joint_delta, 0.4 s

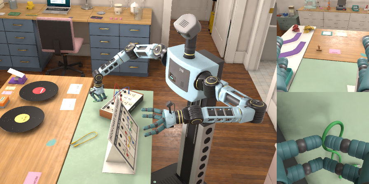R joints 37 72 -68 66 88 -57 61, 393 -557 45, 0 0 -100, 34 -94 0, 1, tips 19 -8 110, 19 9 110, -19 5 109, -19 -5 110. L joints 75 99 -68 120 -61 15 -114, 545 329 521, 88 -45 -15, -45 -89 0, 112, tips 19 66 131, 19 -66 131, -19 -66 131, -19 66 131. Torso joints 823. Base. Camera 1134 1234 1374, -43 -72 -54, -86 50 2

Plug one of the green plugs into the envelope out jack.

R505483509463502490266499t500507495i500490493m500491493r500508493 L500500500500501500500500 B500500500
